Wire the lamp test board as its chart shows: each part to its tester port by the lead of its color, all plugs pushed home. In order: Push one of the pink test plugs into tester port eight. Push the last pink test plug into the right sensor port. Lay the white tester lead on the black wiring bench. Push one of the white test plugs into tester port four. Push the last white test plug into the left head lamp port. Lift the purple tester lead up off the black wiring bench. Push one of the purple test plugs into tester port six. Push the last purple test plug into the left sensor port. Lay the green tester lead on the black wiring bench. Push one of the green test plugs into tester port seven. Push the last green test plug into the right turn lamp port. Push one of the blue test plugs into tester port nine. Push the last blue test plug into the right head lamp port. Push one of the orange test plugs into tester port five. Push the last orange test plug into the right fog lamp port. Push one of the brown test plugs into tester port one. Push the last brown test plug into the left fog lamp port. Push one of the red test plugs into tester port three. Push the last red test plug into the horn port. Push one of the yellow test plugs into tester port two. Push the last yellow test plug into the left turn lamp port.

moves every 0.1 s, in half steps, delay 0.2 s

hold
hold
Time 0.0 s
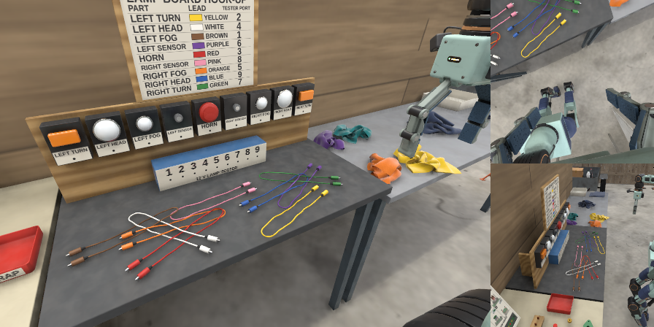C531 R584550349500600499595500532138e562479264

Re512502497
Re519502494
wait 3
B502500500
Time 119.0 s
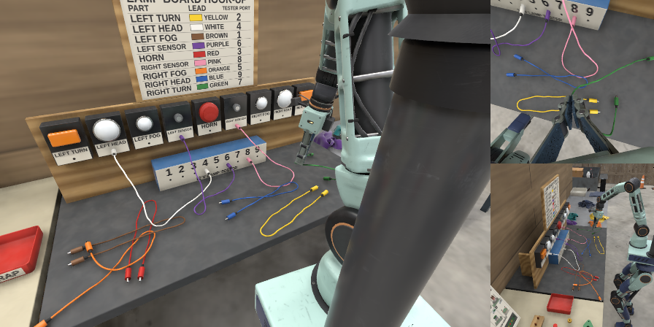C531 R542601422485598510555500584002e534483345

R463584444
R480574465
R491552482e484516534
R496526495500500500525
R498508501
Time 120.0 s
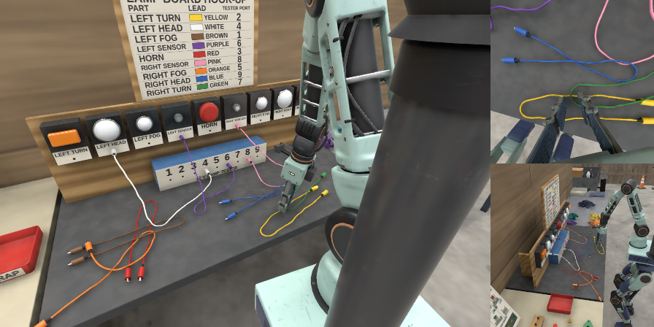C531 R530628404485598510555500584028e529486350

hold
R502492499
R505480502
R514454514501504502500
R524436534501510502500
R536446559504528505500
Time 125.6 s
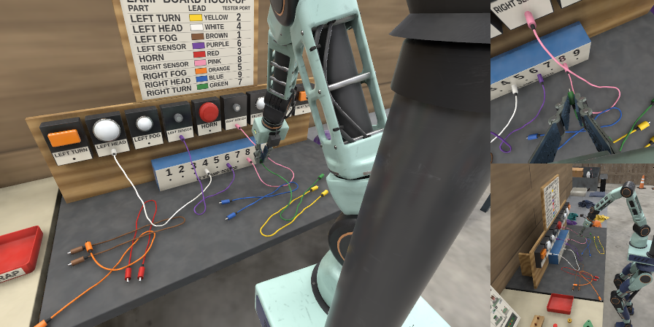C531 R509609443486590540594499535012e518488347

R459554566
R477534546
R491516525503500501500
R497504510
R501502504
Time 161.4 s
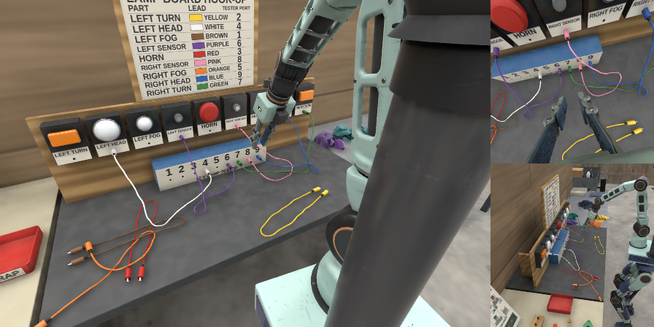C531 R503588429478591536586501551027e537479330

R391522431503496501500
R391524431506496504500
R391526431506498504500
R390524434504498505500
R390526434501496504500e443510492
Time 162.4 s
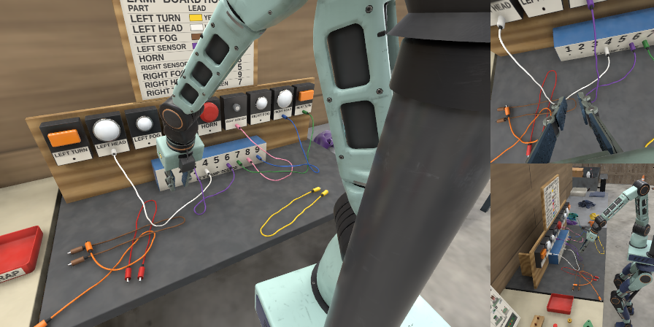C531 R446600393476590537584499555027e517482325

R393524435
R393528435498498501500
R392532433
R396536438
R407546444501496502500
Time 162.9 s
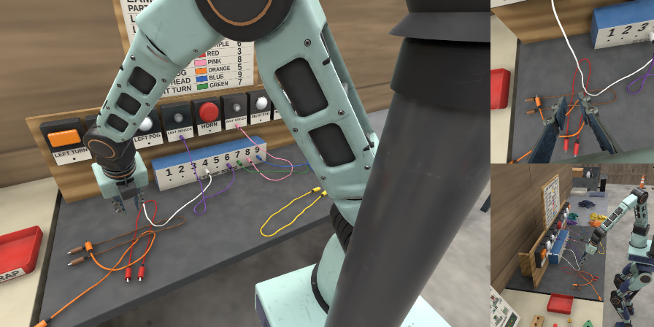C531 R417607375476590536582500557027e497491319

R421552454
R450540470
R475520486499500503500
R492506497
R498502501
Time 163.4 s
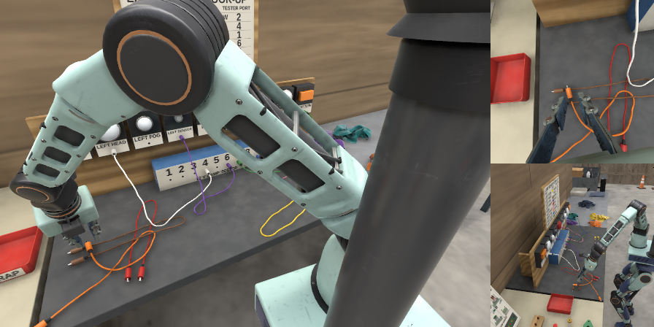C531 R394619361476590535582499558027e480505313

hold
R500500500
hold
R496508506500498500500
R493520514
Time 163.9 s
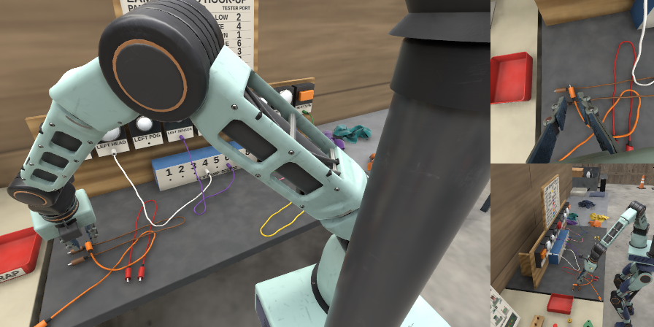C531 R393620361475590535582500558027e479506313

R489536522500498500500
R487546522500496500500
R491536516
R495518509
R496506501
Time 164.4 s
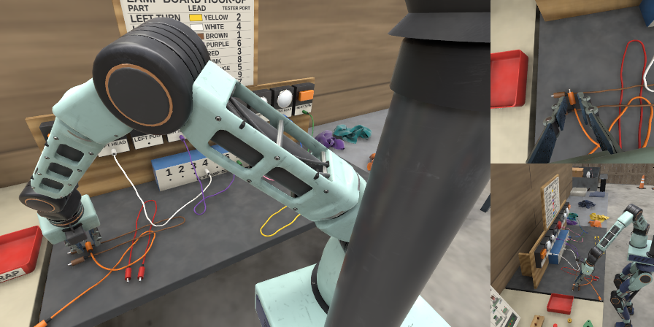C531 R391628365475590534580500560027e475511316

hold
hold
R503500501500500500472
hold
R500500500
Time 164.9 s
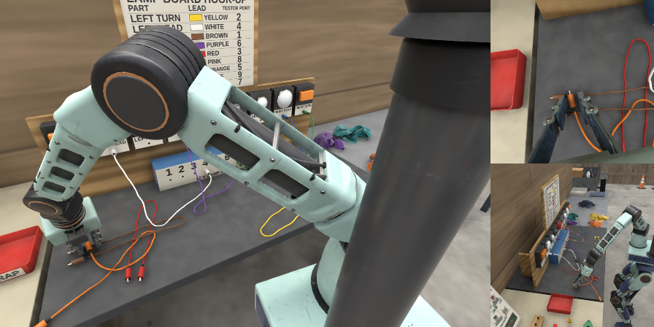C531 R390629366474590534580500560027e474512317

hold
hold
hold
hold
hold
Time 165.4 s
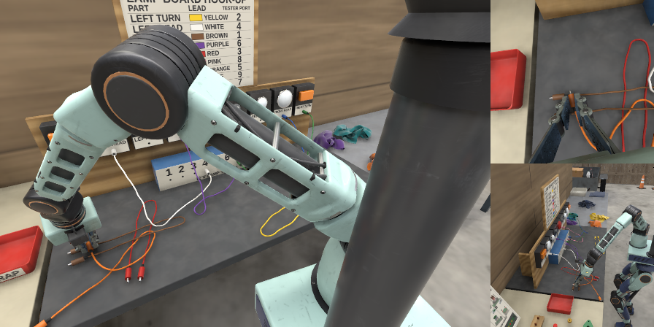C531 R390629366474590534580500560012e474512317

R501490497
R502476495
R506448487
R511420478
R519394473
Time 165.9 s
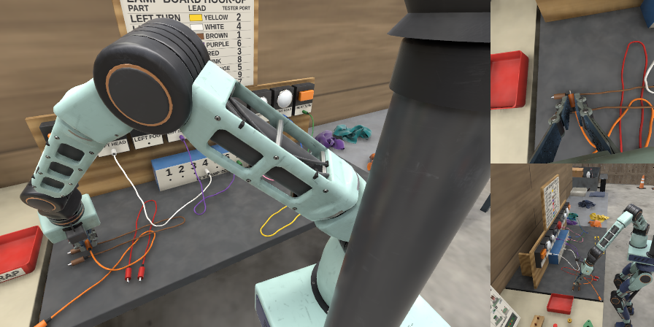C531 R391625365474590534580500560012e475511317

R526384474
R530380477499502498500
R535382480499504498500
R539382480501504497500
R544382480501504497500
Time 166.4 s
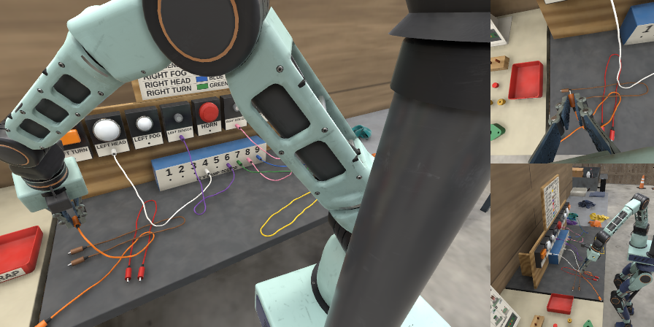C531 R397596358474590534580501559012e490496314

R544382480499504498500
R543382483499504498500
R545382484499504498500
R552386490501506497500
R568412518501506497500e568480520
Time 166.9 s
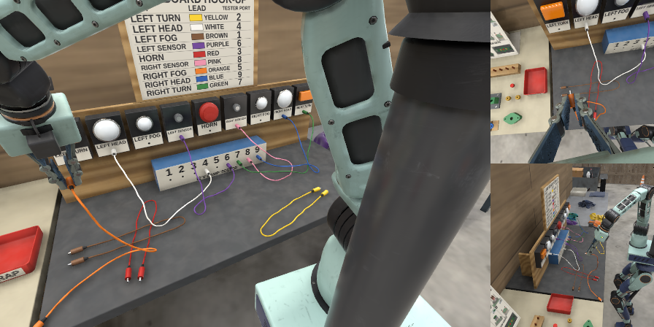C531 R409564353475590535582501557012e510485313

R579448548499504498500e570482530
R582496577499504496500e562486527
R578536588500504494500
R568560585499504492500
R565564582497504493500
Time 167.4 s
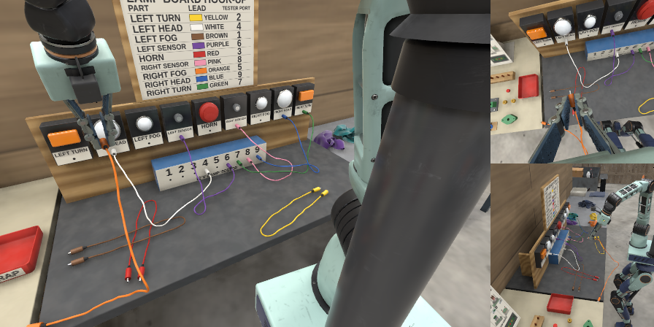C531 R429550364478591536584500554012e528479319

R564564586497506497500
R563562589
R562562587501504502500
R564562585501504504500
R569566582504504505500
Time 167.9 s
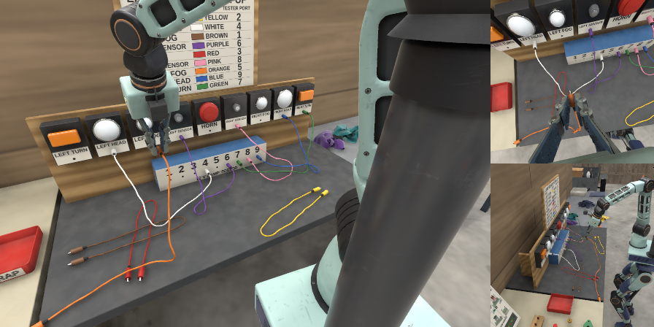C531 R446567388482592534586498551012e532479322

R572566579505504507500
R576566573504504505500
R579566570503504501500
R580568567502504499500
R578570566
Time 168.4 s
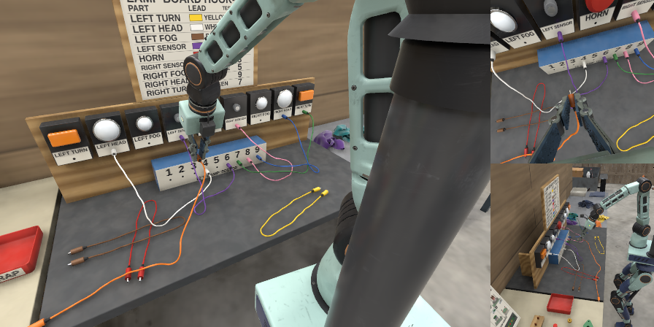C531 R466586410480591537588500547012e532479326

R562578574500502500500
R541586587
R508586591502502499500
R484582590
R468564577
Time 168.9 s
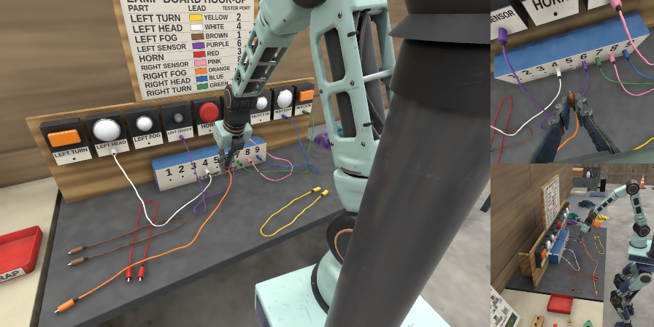C531 R481607431481591537589500545012e524484342

R468548560
R476528537
R487514516
R493504505
hold
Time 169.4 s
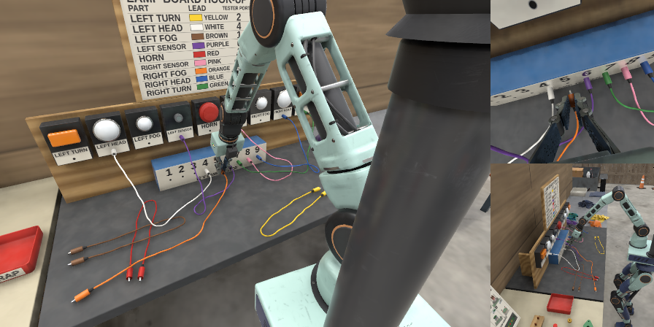C531 R475621447481591538589500545012e514497362

hold
hold
R497500499492500497500
R498500501486500493500
R496500506484502491500
R492498512484502493500
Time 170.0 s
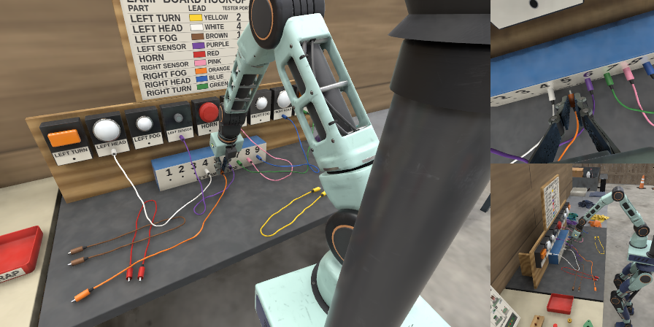C531 R475622448482592535589500545012e512498363

R493498514
R494500513497500499500
R494500513
R493498516
R491500516
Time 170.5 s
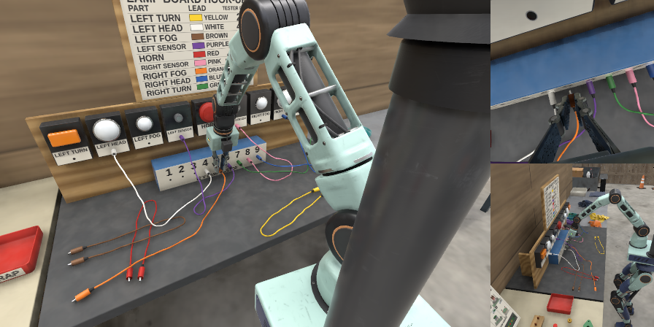C531 R473621450487595527590500544012e509502366

R490500519
hold
hold
R497498503
R499498498
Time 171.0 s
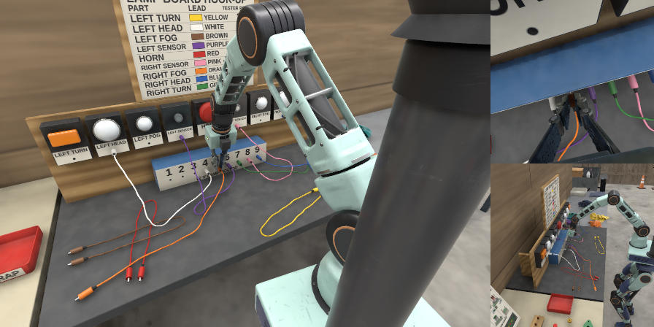C531 R472622453488596525590500544012e508504368

hold
hold
R495496504
R494496511
R491498514
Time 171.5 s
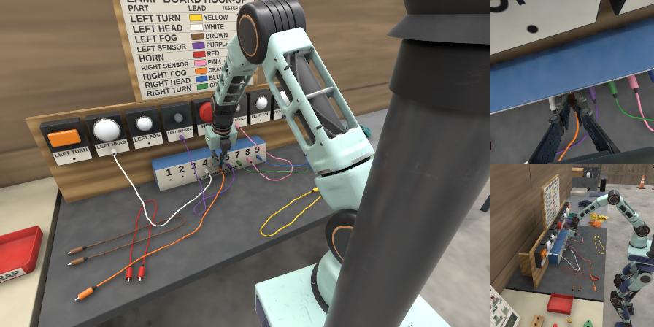C531 R472622453487595527590500544012e508503368

R490498517
hold
hold
R497498503
R502498495
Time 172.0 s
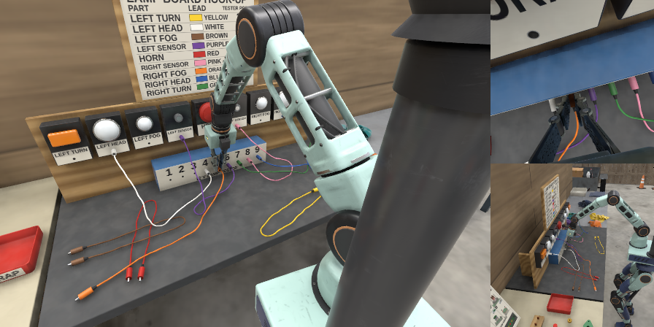C531 R472622453488596525590500544012e508505369

R503498492
hold
hold
R500500496506498504500
R499500498513498506500
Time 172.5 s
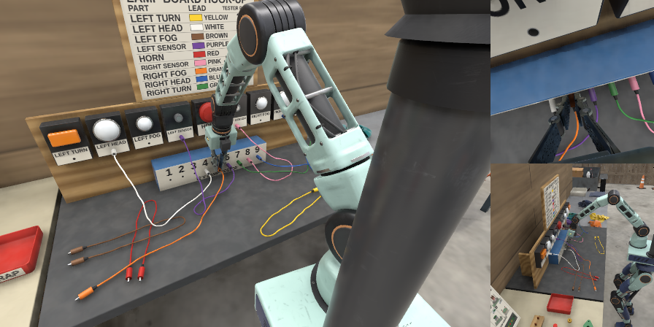C531 R472622453486595528590500544012e509503368

R498500505510498504500
R494498511
hold
R495498509
R497498503
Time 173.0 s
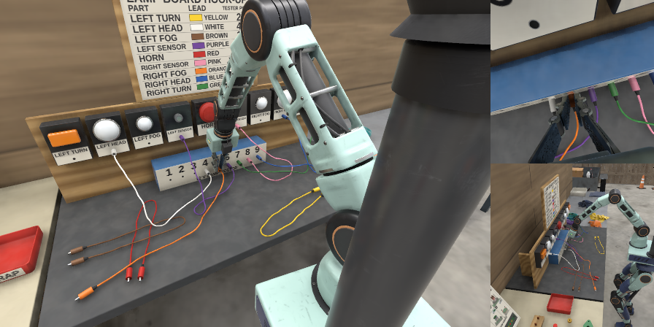C531 R472622453484593533589500545012e510502367

R501498497
hold
R501498497
hold
hold
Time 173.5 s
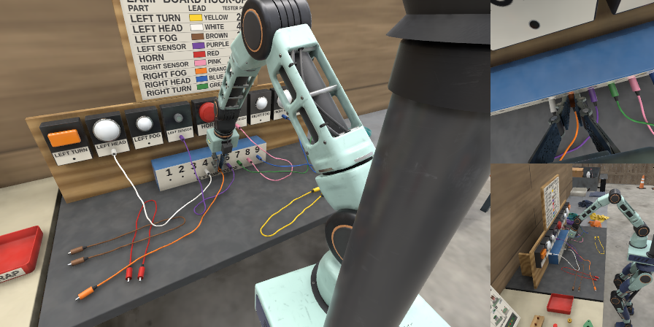C531 R472622453483593534589500545012e510502367

hold
R500498496
hold
hold
R499498498498500501515
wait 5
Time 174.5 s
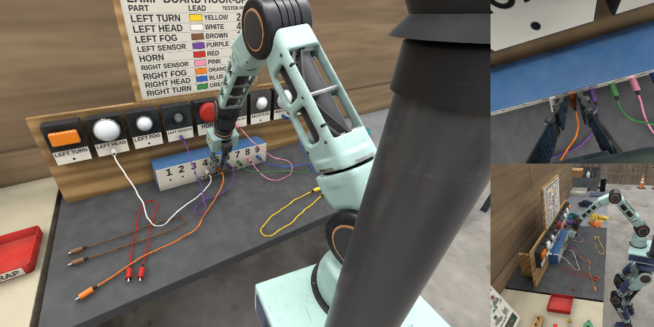C531 R472622453483593533589500545028e511502367

hold
R501492497
R504480490
R512454471500498500500
R523434450500494500500e526450440
R537436421502486499500e549438427
R543454397502476499500e572438426
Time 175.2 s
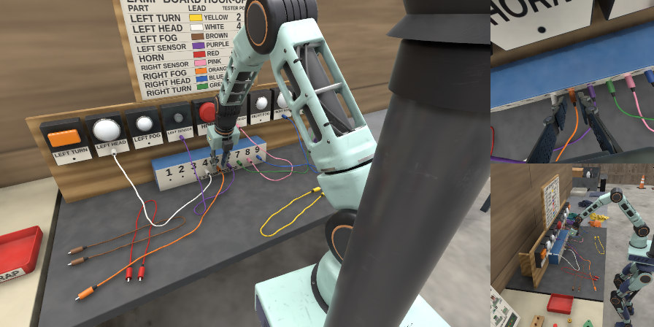C531 R473617450483593533589501546027e513498363

R531470382501460502500e580448430
R504482380501450502500
R470492387501444502500
R445498393501442502500
R427504402501442502500
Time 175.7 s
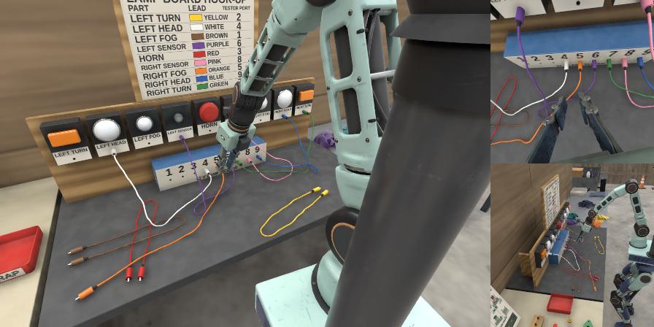C531 R481605423473592529573500569028e530483344

R417508406499440503500
R416508413499440503500
R417508417500442504500
R417510417498442505500
R417510415498442505500
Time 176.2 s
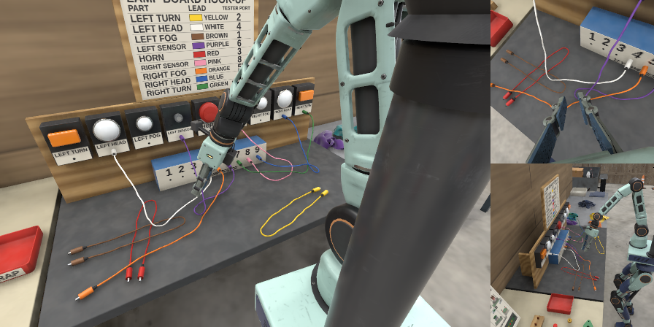C531 R462606396460591512526499597028e533482340

R416510413498442505500
R417508415498442507500
R416508413498442505500
R415508415498444505500
R413512412498448505500
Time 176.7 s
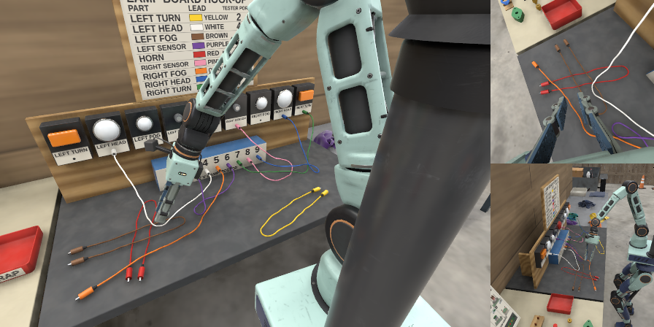C531 R440608373456589487472500596028e526486349

R413520410497454503500
R418534418497466503500e424544519
R431546428499480503500e429544511
R455540451499492503500e453532506
R478524477
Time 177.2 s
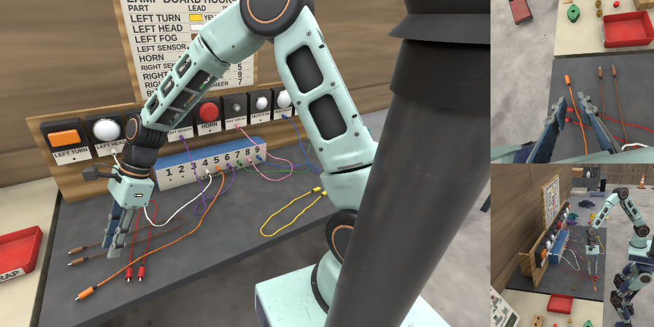C531 R417614349465588467432501574028e508496357

R493508494
hold
hold
hold
R500500500
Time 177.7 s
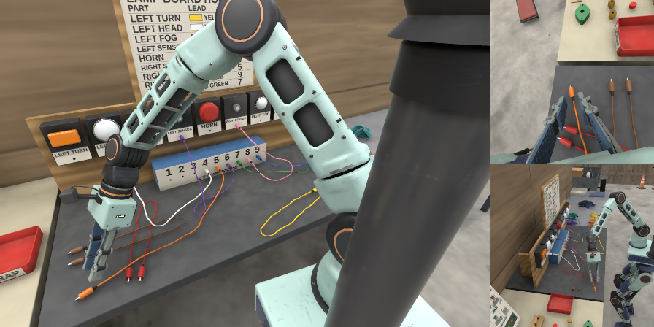C531 R411620342465587465429500571027e501501358

R497504499
R496510495
R492522490
R488536485
R484542482500502500500
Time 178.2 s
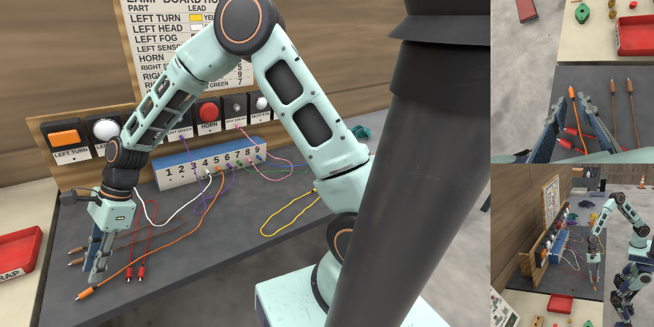C531 R410621341465587465430500571027e500502358

R486536486
R491526488
R495514493
R497506497
hold
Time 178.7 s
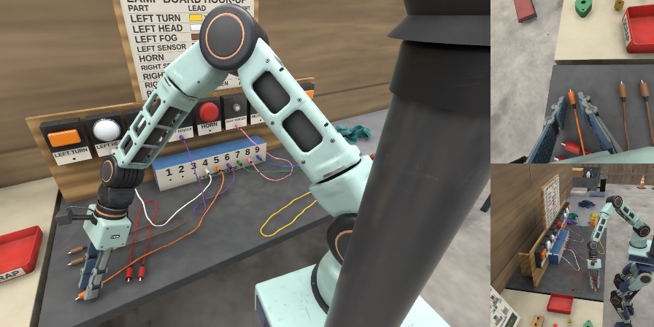C531 R407630337465587465430501572028e494507360

hold
R500500500500500500472
hold
hold
hold
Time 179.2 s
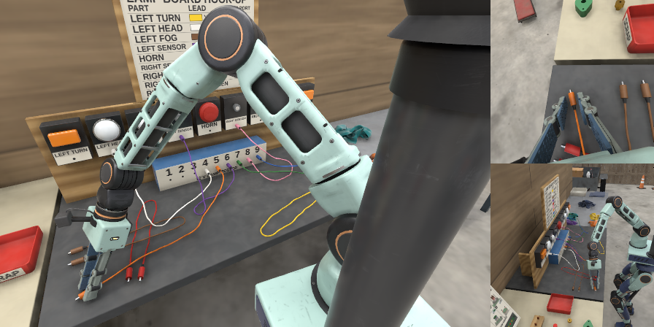C531 R407631337465587465430500572021e494508360

hold
hold
hold
hold
R500490500
R500474500
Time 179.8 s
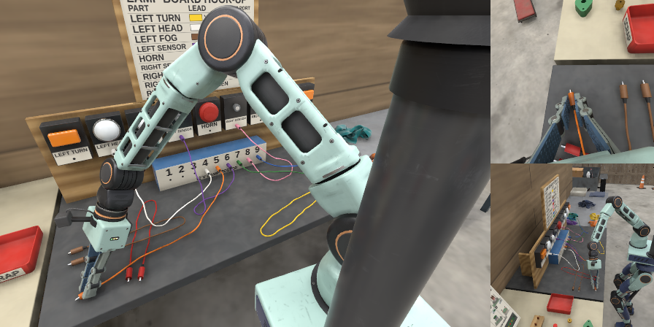C531 R407631337465587465430500572012e494508360

R502442499500502500500
R508414503500504500500
R529404525500510500500
R552410550500516500500
R572434573499524498500
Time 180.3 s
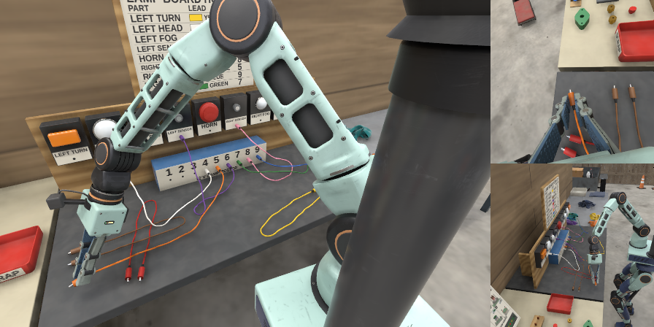C531 R408616338463587467432500574012e499501355

R583460585499530498500
R590480591497536499500
R595488594499540498500e564468471
R597488593499542498500e555470461
R594486590499542498500
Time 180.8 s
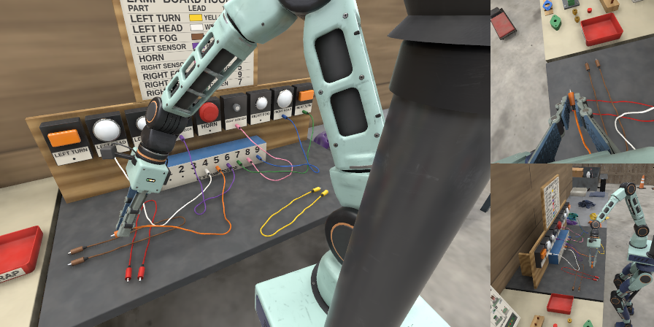C531 R429603360456587478455500589012e521487349

R595486594501544497500
R598486595501544497500
R597486593500544500500
R593488592500544500500
R594490596499544498500
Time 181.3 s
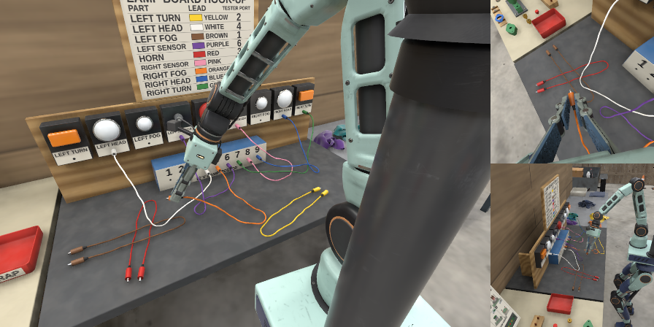C531 R455599385451587497494500600012e534481339

R594488596501544497500
R591486595501544497500
R593484594501544497500
R597486597500546500500
R597488597500544500500
